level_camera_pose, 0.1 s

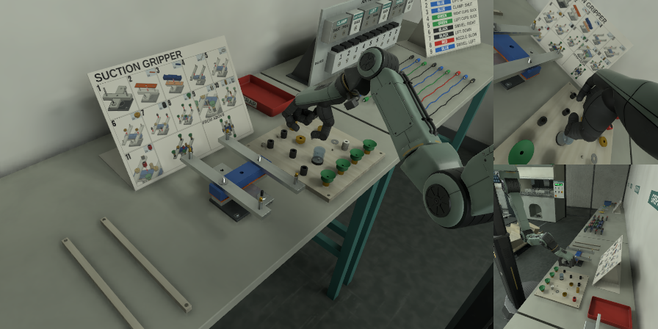R 189 574 860, -3 100 2, -85 -4 52, 18, tips 22 30 129, 23 82 131, 8 53 89, -13 48 80. Base. Camera 669, 4 62 78, 100 -6 0
R547644465497600502415496552018t500500500i500500500m500500500r500500500 B500500500

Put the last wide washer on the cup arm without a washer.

R557646474497600502413496549018t500501500m500500499
